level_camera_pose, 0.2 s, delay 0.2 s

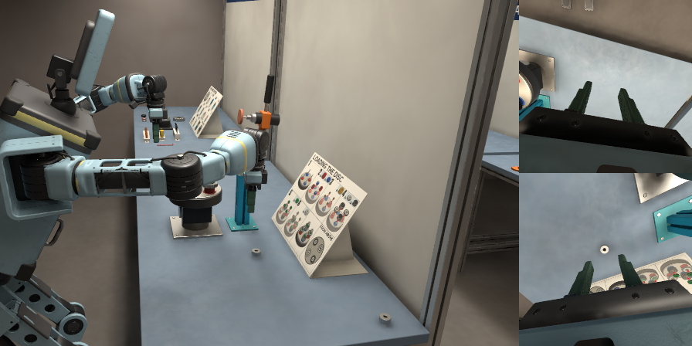R 4 549 1302, -1 100 0, -8 0 100, 46. L -380 464 1729, 1 100 0, -27 1 96, 48. Base. Camera 719, 2 32 95, 100 -6 0
R501637575499600500492500600046 L405616682501600500473501596048 B500500500

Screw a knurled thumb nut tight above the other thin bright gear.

R508656574500600500475500597046
